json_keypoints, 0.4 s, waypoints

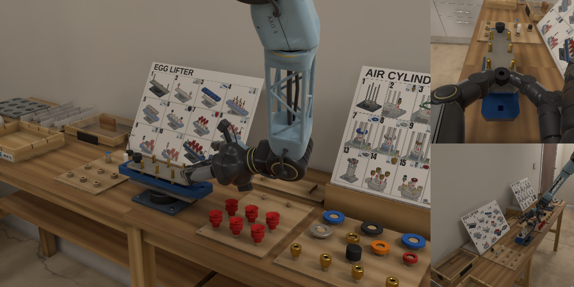R 602 -101 893, 10 92 -37, 100 -9 2, 13, tips 0 -20 176, 30 103 174, 0 16 178, -30 95 176. Base. Camera -279 -722 1381, 79 50 -36, 53 -85 -1
{"arm": {"points": [590.8, -212.1, 938.4, 586.0, -99.9, 893.1, 618.5, -103.0, 893.8], "thumb": [0.0, -20.0, 176.3], "index": [30.3, 102.7, 173.6], "middle": [0.0, 15.9, 178.4], "ring": [-30.3, 95.4, 175.9]}, "base": [0.0, 0.0, 0.000]}

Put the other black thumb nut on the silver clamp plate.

{"arm": {"points": [590.2, -212.1, 936.4, 591.6, -100.5, 891.1, 611.8, -102.4, 891.5], "thumb": [0.0, -12.7, 173.9], "index": [30.3, 107.7, 170.2], "middle": [0.0, 5.8, 175.0]}}
